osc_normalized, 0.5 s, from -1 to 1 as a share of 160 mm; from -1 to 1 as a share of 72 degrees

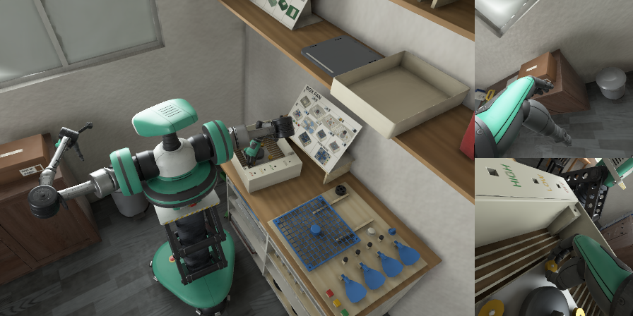R 170 -463 810, 0 0 -100, -49 87 0, 18, tips 14 31 124, 24 63 124, 6 63 124, -10 40 60, -21 40 54. L 366 404 1096, 0 0 -100, -91 -42 0, 96, tips 15 12 123, 21 -106 124, 4 -106 125, -13 -107 122, -28 -104 102. Base. Camera -956 154 2271, 61 -28 -74, -42 -91 -1

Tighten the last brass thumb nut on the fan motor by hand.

[0.002, 0.002, 0.001, 0.000, -0.001, -0.583, 0.95, 0.008, 0.000, -0.006, 0.000, 0.000, 0.000, 0.000, 0.000, 0.000, 0.001, 0.010, -0.009, -0.002, 0.005, -0.007, 0.000, 0.000, 0.000, 0.000, 0.000, 0.000, -1.00, 0.000, 0.000, 0.000, 0.000, 0.000, 0.000, 0.000, 0.000, 0.000, 0.000, 0.000, 0.000, 0.000, 0.000, 0.000, 0.000, 0.000, 0.000]
